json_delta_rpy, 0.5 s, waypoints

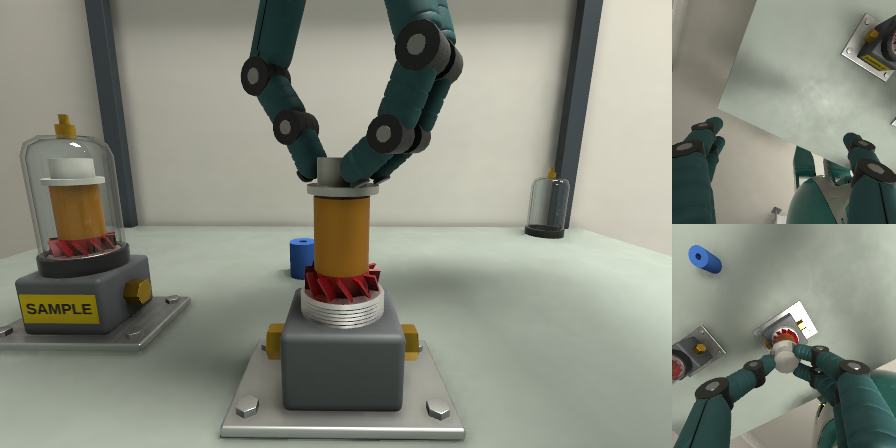R 342 -109 136, 1 0 -100, -81 -58 0, 17, tips 0 -17 144, 12 17 146, -12 16 146. L 361 222 154, 0 0 -100, 0 -100 0, 126, tips 0 75 145, 12 -74 147, -12 -74 147. Base. Head -24 12. Camera 184 -37 136, 89 -40 -21, -41 -91 0

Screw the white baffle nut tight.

{"right": {"position": {"x": 0.1, "y": -3.0, "z": -0.2}, "rotation": {"roll": 0.1, "pitch": 0.1, "yaw": -60.8}, "grip": 0.01, "thumb": {"thumb_x": 0.0, "thumb_y": 20.7, "thumb_z": -10.0}, "index": {"index_x": 0.0, "index_y": -16.2, "index_z": -6.3}, "middle": {"middle_x": 0.0, "middle_y": -16.6, "middle_z": -7.2}}, "left": {"position": {"x": -0.2, "y": -0.3, "z": -0.3}}, "base": {"forward": -0.1, "left": 0.1, "turn_left": 0.0}}
